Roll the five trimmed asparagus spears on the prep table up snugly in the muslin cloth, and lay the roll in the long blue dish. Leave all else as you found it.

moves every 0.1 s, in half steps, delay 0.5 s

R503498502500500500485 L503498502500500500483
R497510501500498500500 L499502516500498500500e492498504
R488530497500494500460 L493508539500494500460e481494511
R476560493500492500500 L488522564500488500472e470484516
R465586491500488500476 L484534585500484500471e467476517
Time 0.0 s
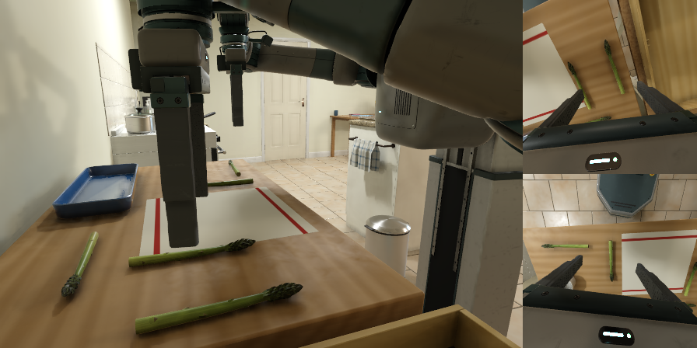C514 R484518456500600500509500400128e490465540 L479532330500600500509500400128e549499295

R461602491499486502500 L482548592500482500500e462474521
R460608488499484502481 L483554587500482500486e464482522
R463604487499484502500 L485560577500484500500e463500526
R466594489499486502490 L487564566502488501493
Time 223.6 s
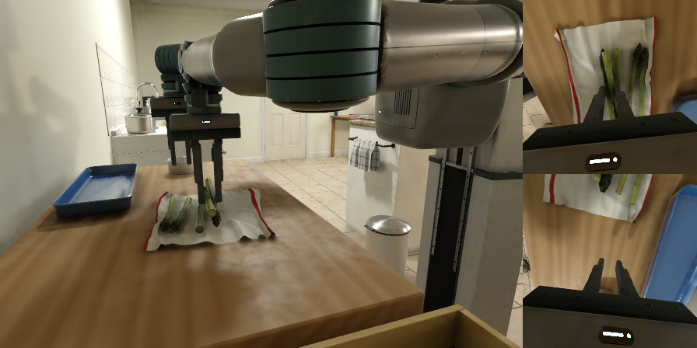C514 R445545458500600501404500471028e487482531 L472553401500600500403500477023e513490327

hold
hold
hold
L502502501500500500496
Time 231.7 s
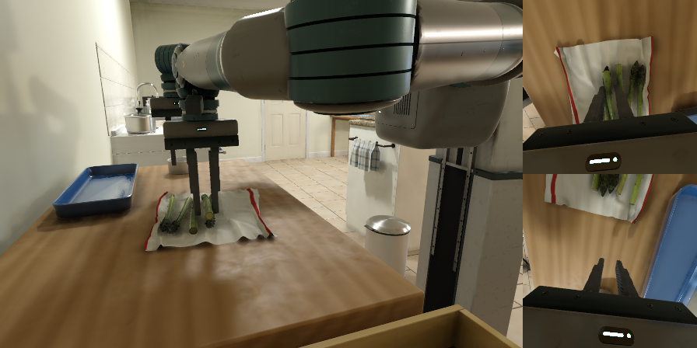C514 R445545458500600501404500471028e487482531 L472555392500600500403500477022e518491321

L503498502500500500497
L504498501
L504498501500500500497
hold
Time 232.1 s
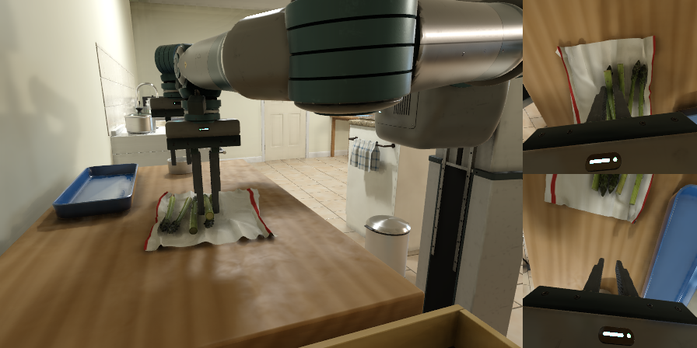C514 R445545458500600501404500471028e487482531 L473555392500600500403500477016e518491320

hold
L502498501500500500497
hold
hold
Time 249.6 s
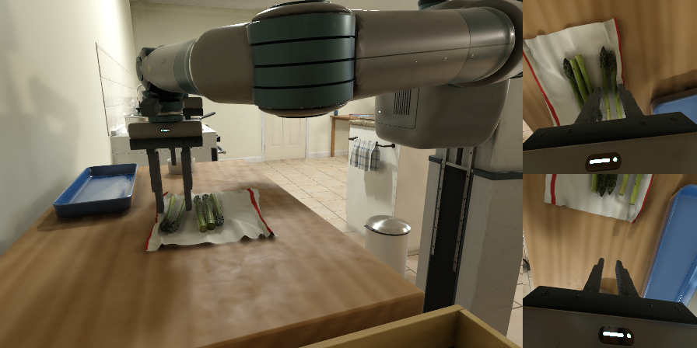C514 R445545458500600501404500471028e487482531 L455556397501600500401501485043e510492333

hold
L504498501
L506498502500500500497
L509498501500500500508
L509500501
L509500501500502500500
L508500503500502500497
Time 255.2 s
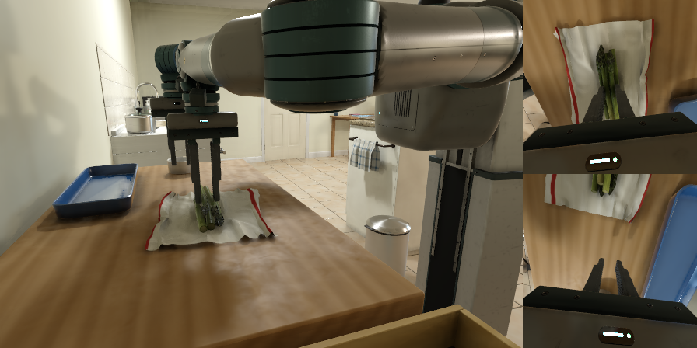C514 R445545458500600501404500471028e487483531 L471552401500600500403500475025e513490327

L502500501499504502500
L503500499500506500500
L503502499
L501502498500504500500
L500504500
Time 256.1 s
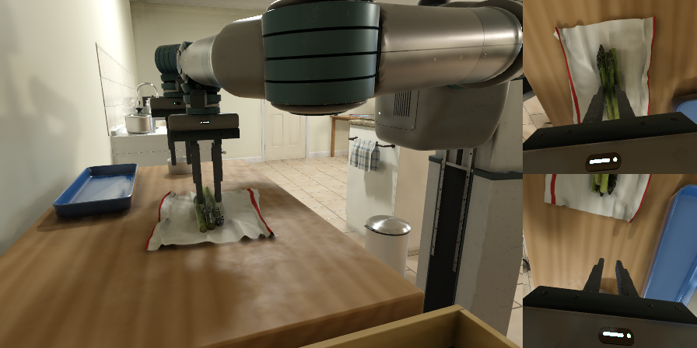C514 R445545458500600501404500471028e487483531 L472553401500600500403500477025e513491327

hold
hold
hold
L503502499498500499504
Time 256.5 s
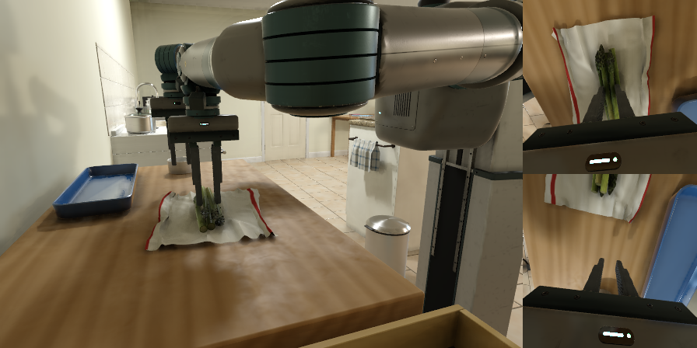C514 R445544458500600501404500471028e487483531 L471553401500600500403500478025e513491327

hold
L502500501500500500504
L502498501500500500500
L502498501500500500504
hold
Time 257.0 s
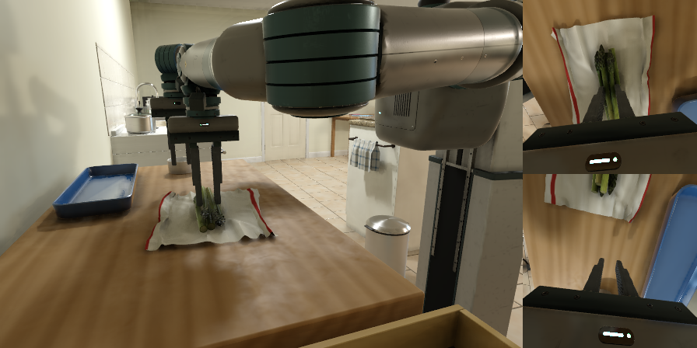C514 R445545458500600501404500471028e487483531 L471553401500600500402500478025e513491327

hold
hold
hold
hold
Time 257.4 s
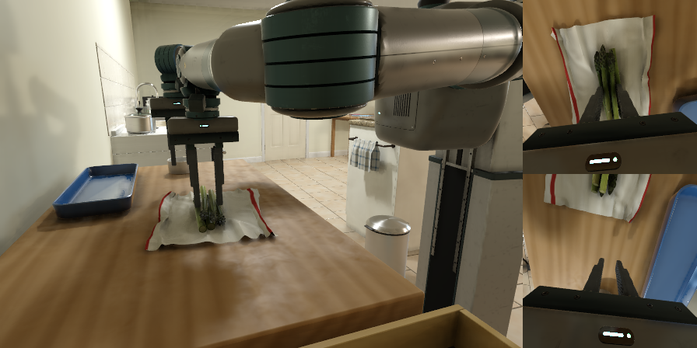C514 R445545458500600501404500471028e487483531 L471554401500600500402500478033e513492327

hold
hold
hold
hold
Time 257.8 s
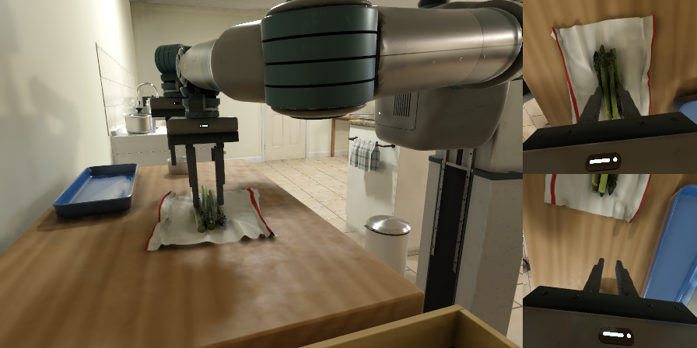C514 R445545458500600501404500471028e487483531 L471554401501600500402501478037e513492327

hold
hold
hold
hold
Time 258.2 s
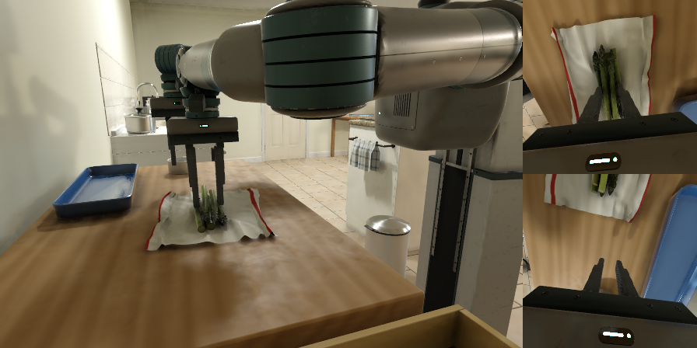C514 R445545458500600501404500471028e487483531 L471554401501600500402501478037e513492327

hold
hold
hold
hold
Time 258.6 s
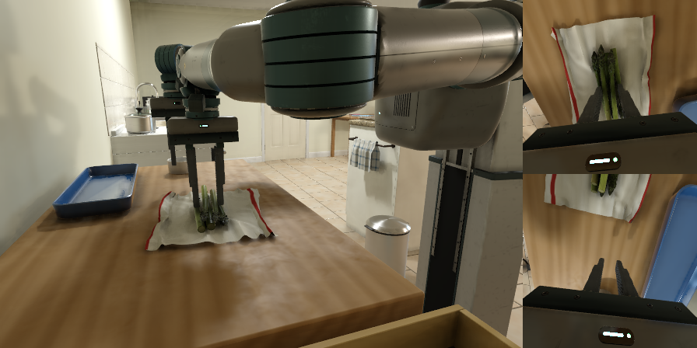C514 R445545458500600501404500471028e487483531 L471554401501600500402501478037e513492327

hold
R501498496500496500500 L503490499
R501498491500490500500 L503482499
R500498486500484500500 L501474498
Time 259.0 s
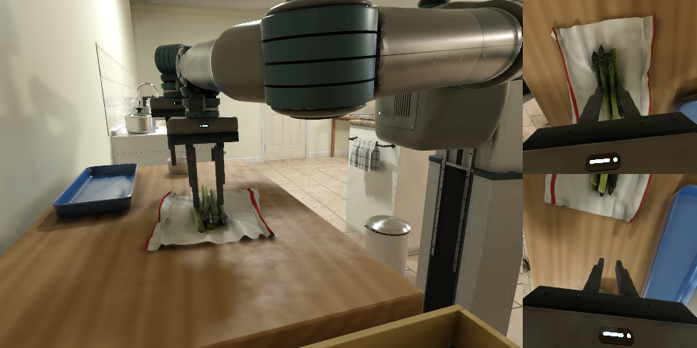C514 R445545458500600501404500471028e487483531 L471554401501600500402501478037e513492327

R498498482500480500500 L499474497
R499498480500478500500 L496470492500494500500
R499498480500478500500 L490468486500486500503
R501498481500478500500 L486464478500476500500
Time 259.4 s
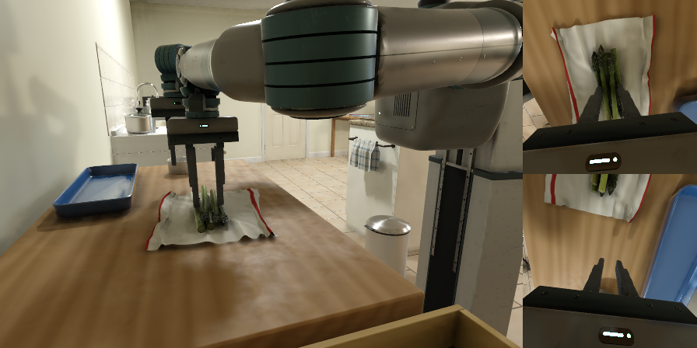C514 R445545458500600501404500471028e487483531 L471554401501600500402501478037e513492327

R502498479500478500500 L483466472500470500497
R502498479500478500500 L481476468500468500500
R499498480500478500500 L482486466500466500497
R499498480499476502500 L482492466499466502500
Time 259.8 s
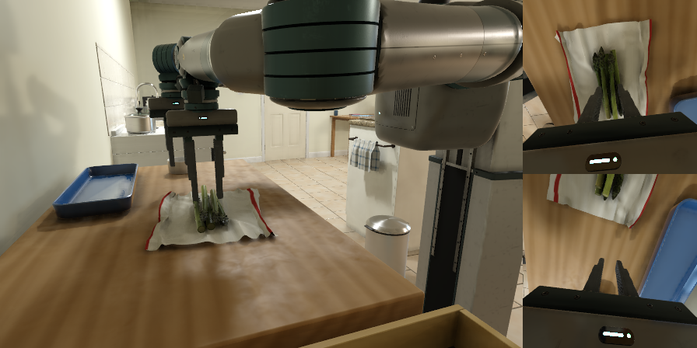C514 R444545455500600501408500461028e486483528 L471550400501600500403501477037e513490327

R500498478499476502504 L485494468499466502500
R500498478500476500500 L488496471499466502500
R499498480500478500500 L488496471500466500500e507492490
R499498480500478500497 L489496469500466500500e506492492
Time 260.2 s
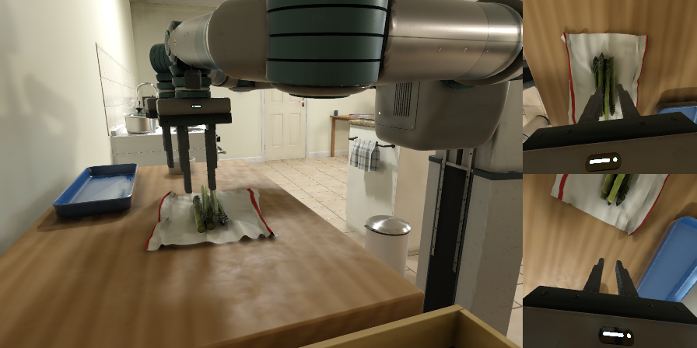C514 R444545451500600501414501449028e485482525 L468545396501600500407501462035e514487325

R501498481500478500500 L488496471500466500503
R501498481500478500500 L492498473500466500500
R502498482500478500500 L492498473500466500497
R501498481499476502500 L489498473500466500500
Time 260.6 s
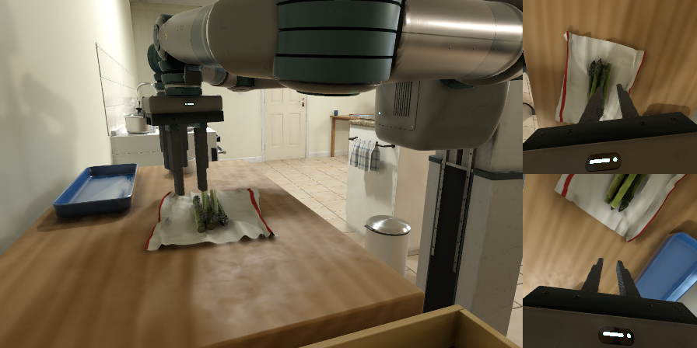C514 R443545448500600501422500438032e485482522 L465544390500600500417500445033e516486323

R501498481499476502500 L489498473499466502500
R500500478499476502504 L489498473499466502500
R500500478501478503500 L489498473499466502500
R499500476501478503497 L487498472499466502500
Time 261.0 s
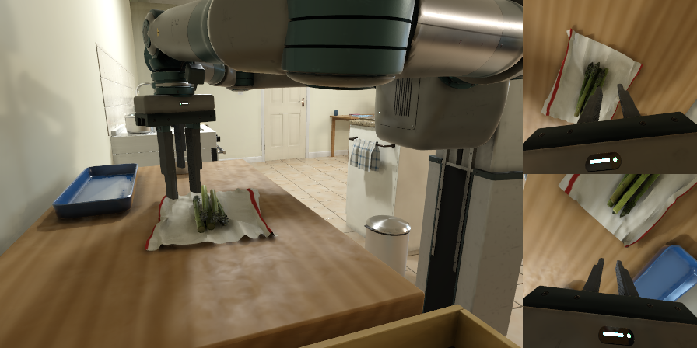C514 R443545444500600501430501428029e484482518 L463544385500600500430501429036e517485321

R501502474501478503500 L486500471499466502497
R501502474499478502500 L484500470499466502508
R501504474499478502500 L482502469501466503500
R501506477501476503500 L481504471501466503500
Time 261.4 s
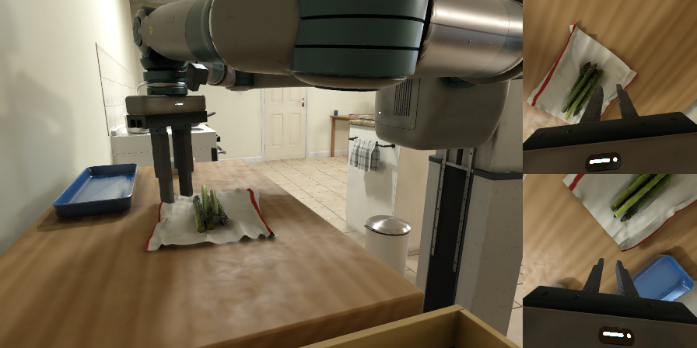C514 R443545441500600501441500419034e484482515 L461544380500600500445500416032e519486319

R501508477499476504500 L481504471501466503500
R500508478499478504500 L481506471499466504500
R501508481499478502504 L481508471499466504500
R500508486499478502500 L484512473498466503503
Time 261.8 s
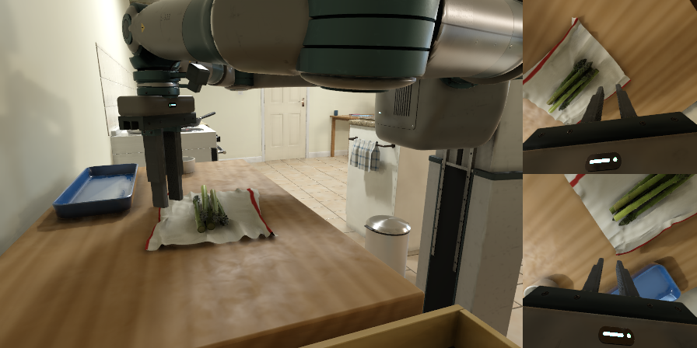C514 R443545436498600501452500412031e484482511 L458544375500600500463500407030e520486317

R501508488499476502500 L487514477499464502497
R500510493501478503500 L491514482501466503497e500502500
R501512496501480503500 L492516487499466504500e500502500
R501518498501486503500 L496520492499472504497e499508502
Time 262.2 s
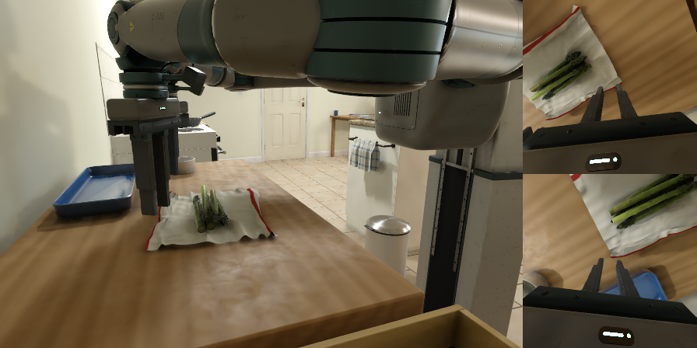C514 R442547432497600500464499407031e483482508 L455545370498600500483500402030e521487316

R504522501499492502503 L499526497499480502500
R503520502 L502530501
R501516503500498500494 L502528501500496500508
R501510503500500500500 L502520501
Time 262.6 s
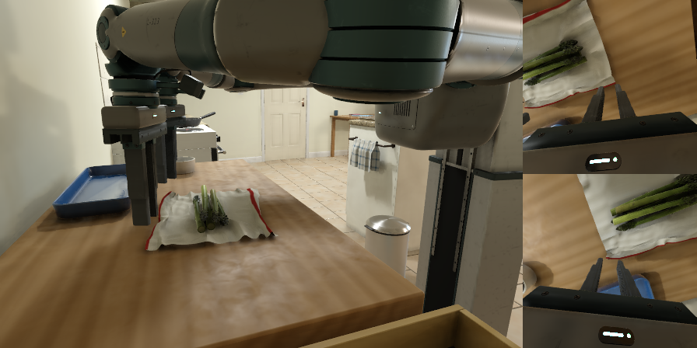C514 R442548429496600500477499403035e483483506 L452548365497600499503499400029e522488315

hold
hold
hold
hold
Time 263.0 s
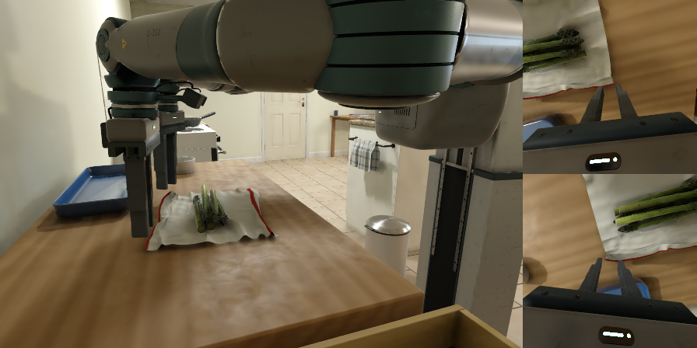C514 R442552429495600499483498401038e483485506 L451552364496600498516499401030e523489315

hold
L502498504500500500503
hold
L503498502499500502497
hold
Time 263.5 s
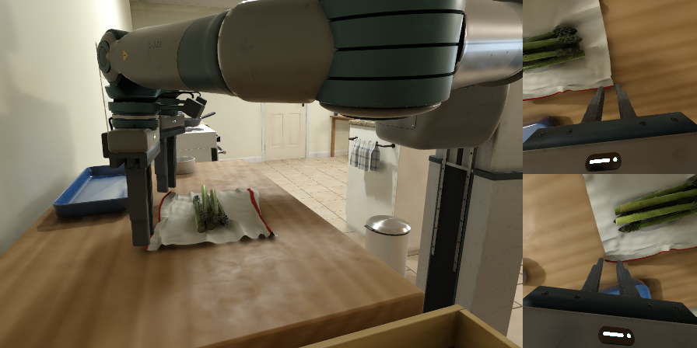C514 R442554429495600499484499401032e484486506 L451555364496600498517499401028e523491315

hold
hold
hold
hold
R502498504 L501496503500500500503
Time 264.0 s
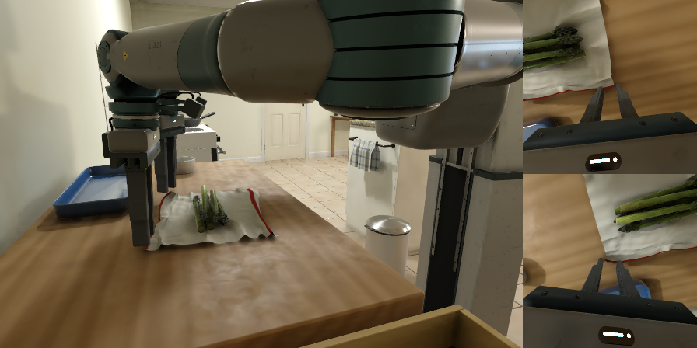C514 R442554429495600499483499401032e484486506 L451555364496600498517499401028e523491315

hold
L501496503500500500497
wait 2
L503498502
hold
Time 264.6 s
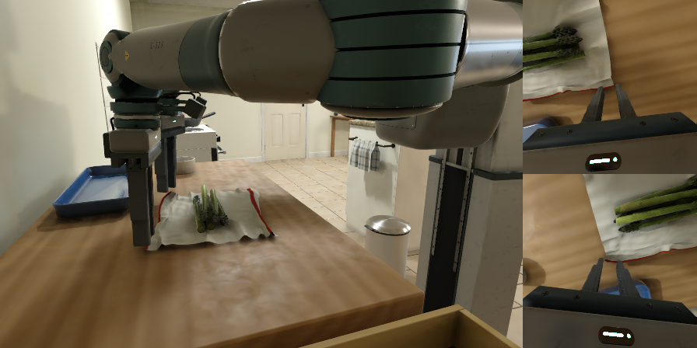C514 R442554429495600499484499401032e484486506 L451555364495600498517499401030e523491314

hold
R502502501 L502500501500498500503
R502506501 L502502501
R502512501 L500506500500496500497
R502514501 L500508500500494500500
R502514501 L501510503500494500500
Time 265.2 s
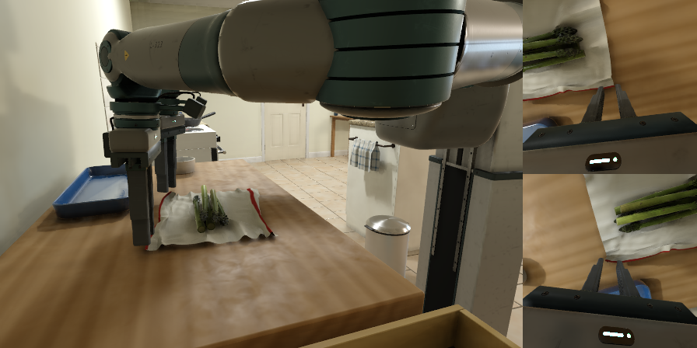C514 R442554429495600499483499401032e484486506 L451555364495600498517499401027e523491315

R502512501 L501510503500494500500
R503510502 L501508503
R503506502 L502506501
L502502501500498500500
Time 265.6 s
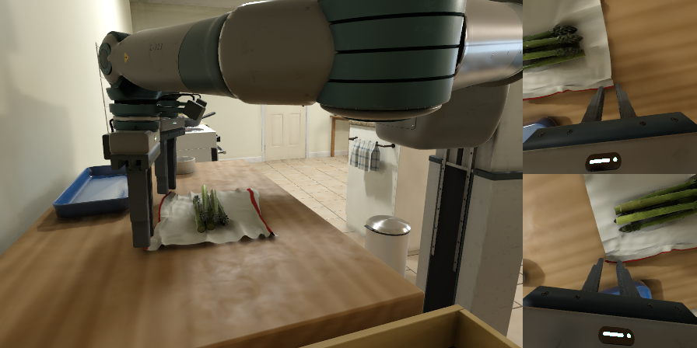C514 R442555429495600499483499401032e484487506 L451556364495600498518499402028e523491315

L502500501
hold
hold
hold
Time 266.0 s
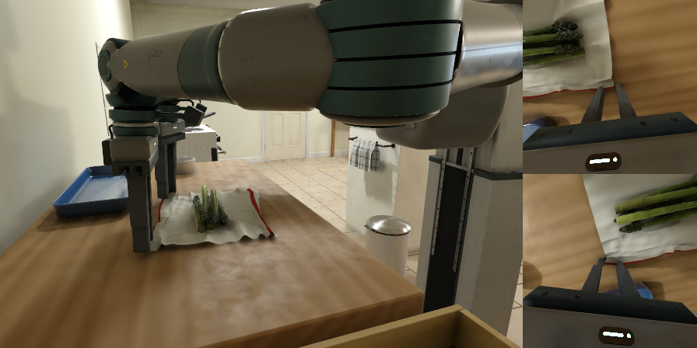C514 R442558429495600499484499401032e484488505 L451558364496600498521499402028e523492315

hold
hold
R501500503
R501504503 L501502503
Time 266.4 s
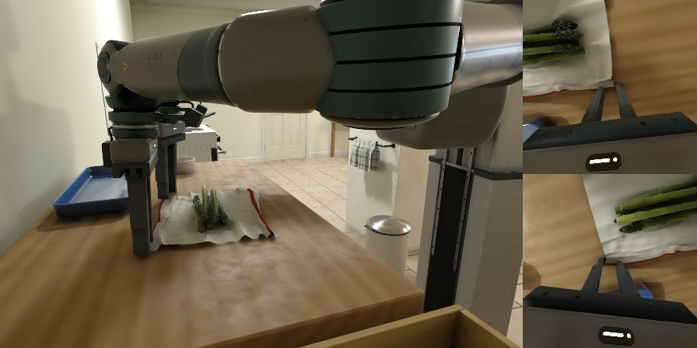C514 R442558429495600499483499401032e484488505 L451558364496600498522499402028e523493315

R502508501 L501508503
R502510501 L502510501
R502508501 L502508501
R503510502
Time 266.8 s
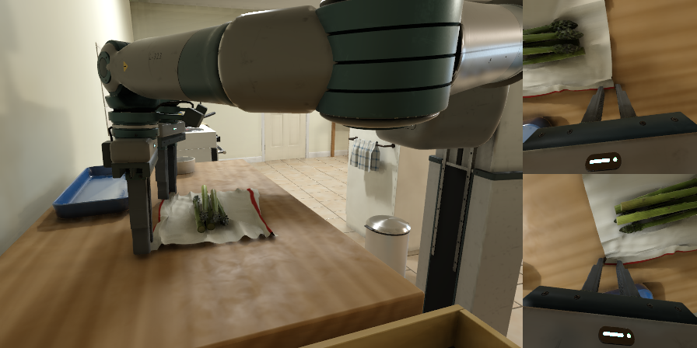C514 R442558429495600499483499401032e484488505 L451558364496600498522499402028e523493315

hold
R503508502 L502506501
R502506501500500500496 L502506501500500500497
L502506504
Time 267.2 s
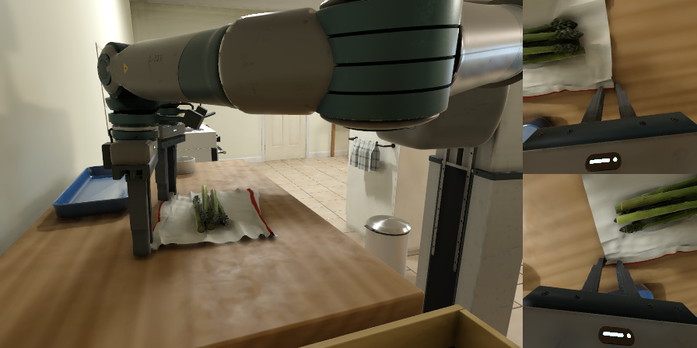C514 R442559429495600499483498401032e484489505 L451559364496600499522500402028e523493315

R501506498501500498493 L502504504497500501495
R502506497 L501504506
R501506496503500499495 L501504506497500501496
R501506496 L500504507
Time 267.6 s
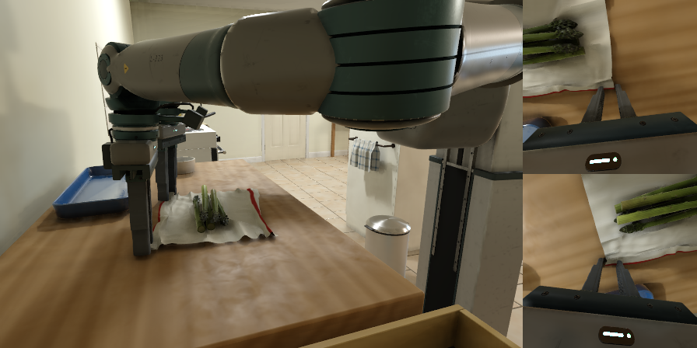C514 R442559429495600499483498401032e484489505 L451559364496600499522500402027e523493315

R501506496502500501496 L500504507500500500497
R502504494 L502506508
R502506494500500500496 L502504508500500500497
R502506494 L501504510
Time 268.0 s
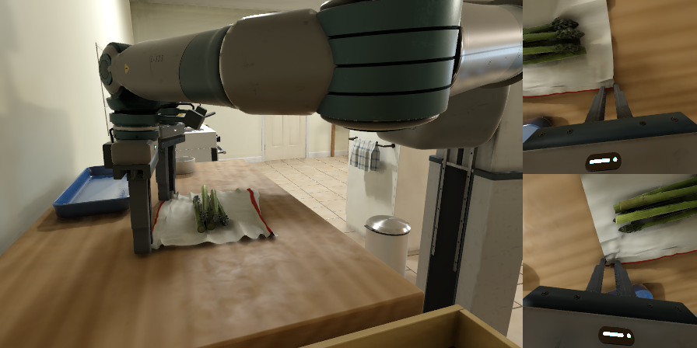C514 R442559428495600499483498401018e484489505 L450559365495600499522500402016e523493315

R501504496500500500497 L500504507498500499497
R501504496 L500504507
R501506496500500500497 L500504507500500500497
hold
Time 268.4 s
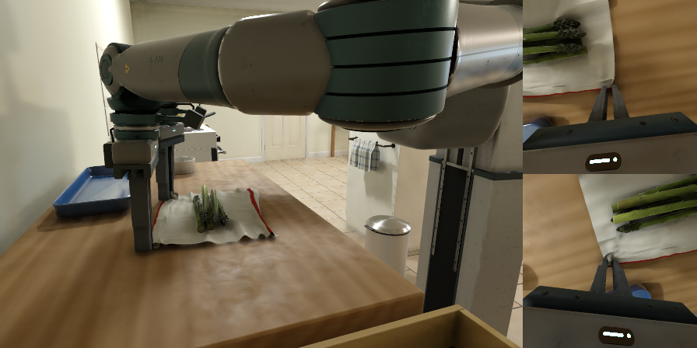C514 R442559427495600499483498401009e484489503 L450559365495600499522500402008e522494316

R501504498 L501504506
R501504498500500500504 L502504504500500500504
hold
R502506501
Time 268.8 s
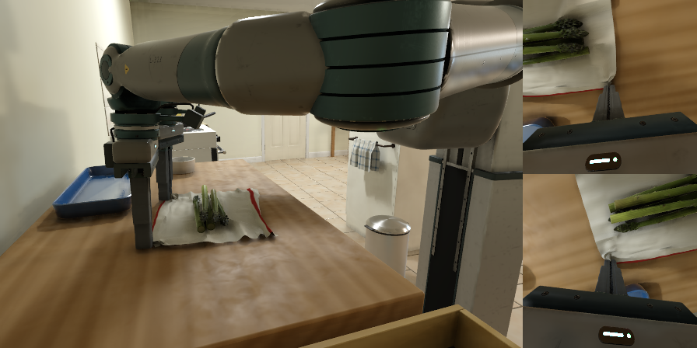C514 R441559426495600499484498401002e484489502 L450559366496600498522499402002e522494317

hold
hold
hold
hold
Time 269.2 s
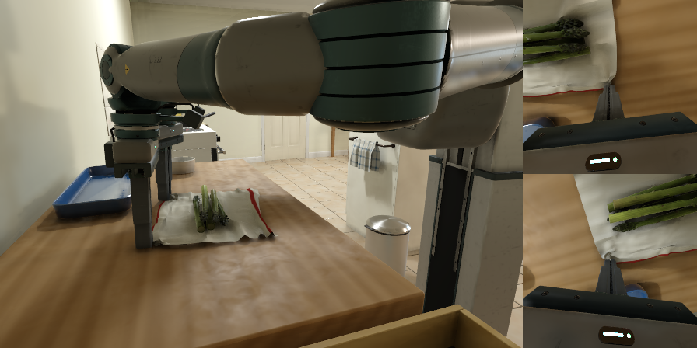C514 R441559425495600499484498401002e484489502 L450559367495600499522500402002e521494317

hold
hold
hold
hold
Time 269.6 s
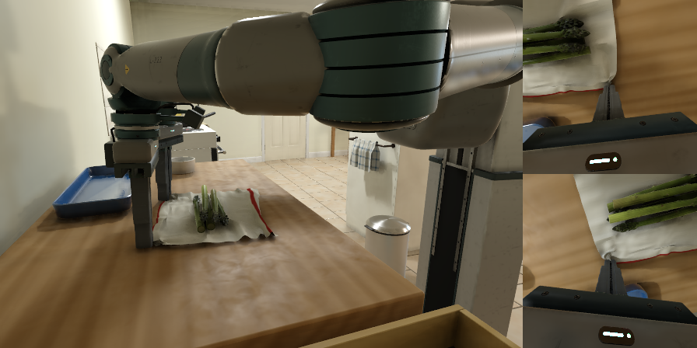C514 R441559425495600499484498401002e484489502 L450559367495600499522500402002e521494317

hold
hold
hold
hold
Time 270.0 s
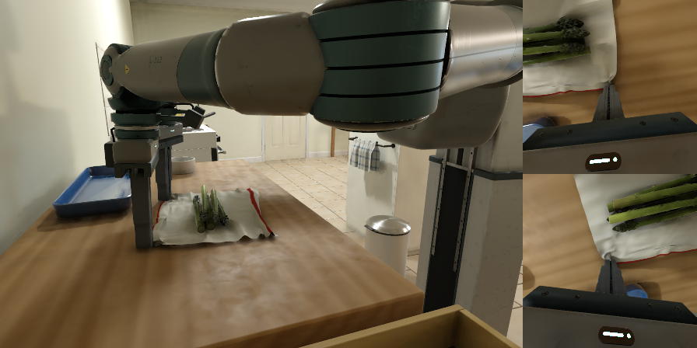C514 R441559425495600499484498401002e484489502 L450559367495600499522500402002e521494317

hold
hold
hold
hold
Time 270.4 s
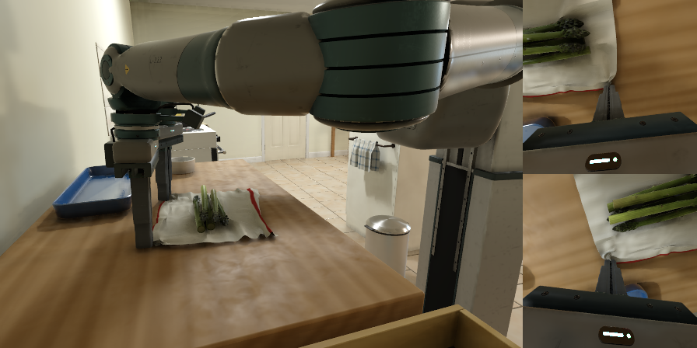C514 R441559425495600499484498401002e484489502 L450559367495600499522500402002e521494317

hold
hold
hold
hold
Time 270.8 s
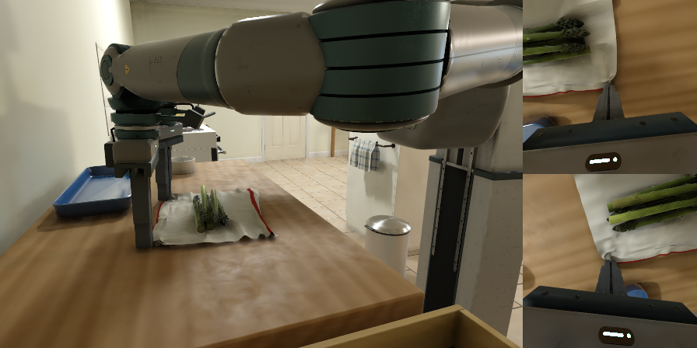C514 R441559425495600499484498401002e484489502 L450559367495600499522500402002e521494317

hold
hold
hold
hold
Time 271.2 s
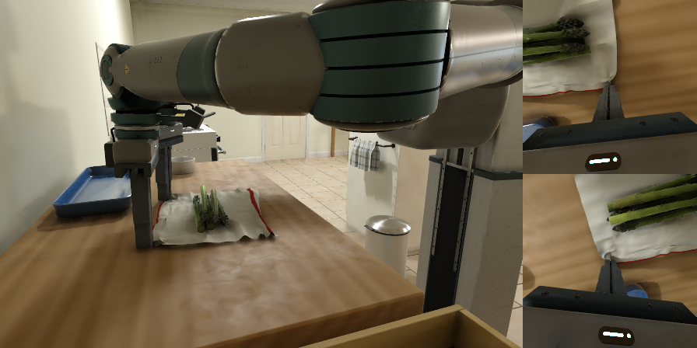C514 R441559425495600499484498401002e484489502 L450559367495600499522500402002e521494317

hold
hold
hold
hold
hold
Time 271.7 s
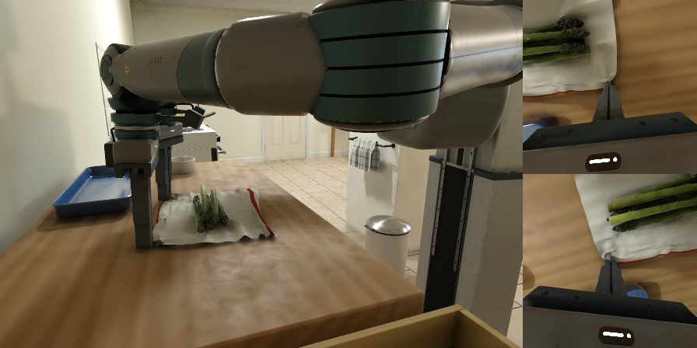C514 R441559425495600499484498401002e484489502 L450559367495600499522500402002e521494317

R502502501500498500500
R503496499500496500500 L502500504
R504492501499494502500 L504494505
R506486502499490502500 L507488504499500502500
R508480503498488503500 L510482507498498503500
R509476504499484504500 L513476506
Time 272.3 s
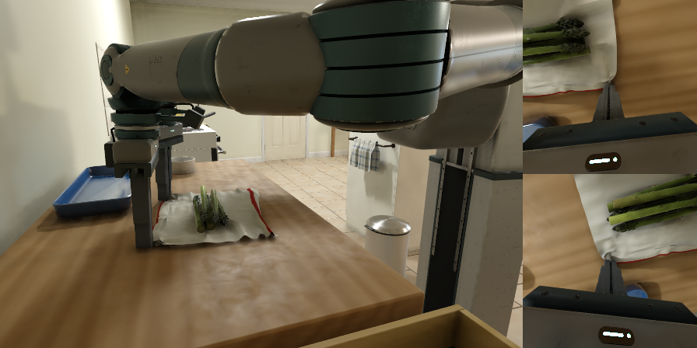C514 R441559425495600499484498401002e484489502 L450559367495600499522500402002e521494317

R514476504499484504500 L519474508498500503500
R516478506499482504500 L524474507498500506500
R518480505499482504500 L529474507498500506500
R521480504501482506500 L532474509498500506500
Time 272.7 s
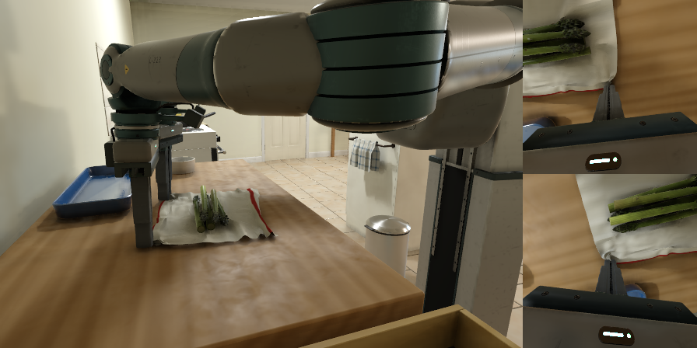C514 R441558425495600499487498401002e484489502 L450559367495600499522500402002e522493317

R521480504501482506500 L531474511498500506500
R522480507500482507500 L531474511498500506500
R522480507500482507500 L529474510498500506500
R522480507500482507500 L529476510498500506500
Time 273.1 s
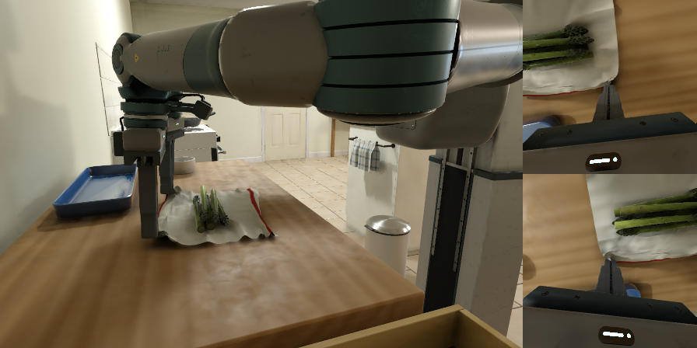C514 R443554425492600498496497400002e484486505 L453555368493600497522499403002e523492315

R521480504500484507500 L527478511498500506500
R519482503500486507500 L525480509498500506500
R518486502499488504500 L522482507
R514490504501492503500 L518486505498500503500
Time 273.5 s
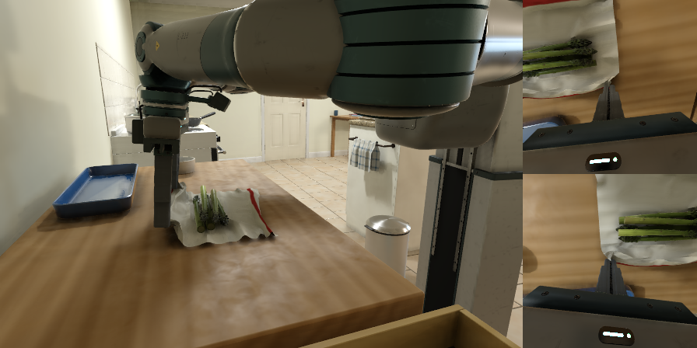C514 R446551426489599497507498400002e483484508 L458551369489599496523499403002e525491312

R509492504499494502500
hold
hold
hold
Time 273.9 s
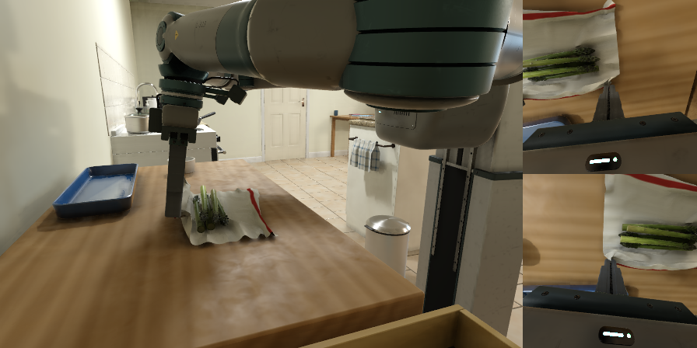C514 R449548427485599496517498401002e484482511 L462547371485599495523499403002e527489310

R505494503501500503500 L505492503
R507490504 L509486504501500503500
R510484507499500504500 L514480504499500504500
R513482509498498506500 L518478505498500506500
